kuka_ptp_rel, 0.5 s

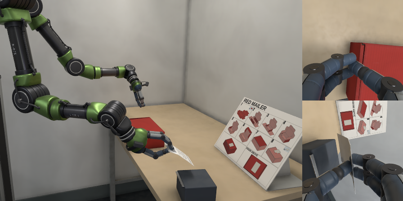R joints 38 1 91 18 -63 -32, 583 -495 173, 95 -16 -27, 26 -5 96, 0, tips 0 -8 144, 12 4 146, -12 4 146. L joints 11 28 61 60 -88 74, 677 186 153, 24 -30 -92, 0 -95 31, 0, tips 0 2 144, 12 -3 146, -12 -4 146. Torso joints 757. Base. Camera 256 -1285 553, 30 92 -24, 95 -30 2

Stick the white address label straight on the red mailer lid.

R: PTP_REL {A1 -11.29, A2 -8.65, A3 7.87, A4 -4.52, A5 4.91, A6 9.52}
R: GRIP(0.1)
L: PTP_REL {A1 -0.02, A2 0.08, A3 -0.15, A4 -0.01, A5 0.04, A6 -0.04}
